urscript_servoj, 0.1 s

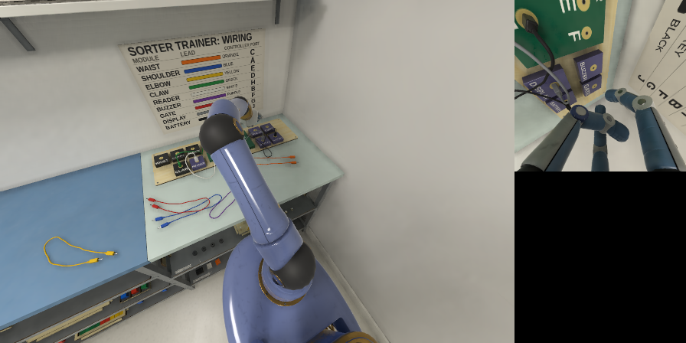R joints -18 45 -45 82 15 23 20, 717 -206 129, 52 -46 -72, 58 -43 70, 26, tips 0 28 102, 15 8 146, -15 9 146. Torso joints 454. Base. Camera 9 117 654, 57 -28 -77, -44 -90 0
servoj([-0.3136, 0.7919, -0.7783, 1.4338, 0.2667, 0.4043, 0.3517])
rq_move(209)
set_thumb([0.000, 0.028, 0.102])
set_index([0.015, 0.008, 0.146])
set_middle([-0.015, 0.009, 0.146])
set_torso([0.454])
set_base([0.000, 0.000, 0.0000])

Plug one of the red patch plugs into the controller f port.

servoj([-0.3799, 0.7737, -0.7750, 1.4853, 0.2101, 0.3598, 0.1700])
set_thumb([0.000, 0.029, 0.102])
set_index([0.014, 0.008, 0.146])
set_middle([-0.015, 0.008, 0.146])
